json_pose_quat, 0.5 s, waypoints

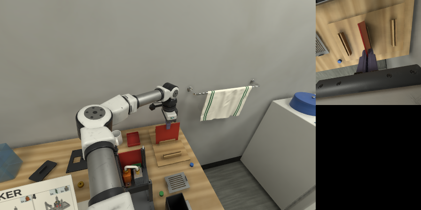R 799 -207 141, 0 0 -100, 100 0 0, 2. Base. Camera 256 -21 679, 80 -19 -57, -23 -97 0
{"arm": {"position": [0.799, -0.207, 0.141], "rotation": [0.000, -0.706, -0.708, -0.001], "gripper": 0.002}, "base": [0.000, 0.000, 0.000]}

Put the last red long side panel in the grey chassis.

{"arm": {"position": [0.796, -0.204, 0.184], "rotation": [0.000, -0.718, -0.696, -0.001], "gripper": 0.000}}
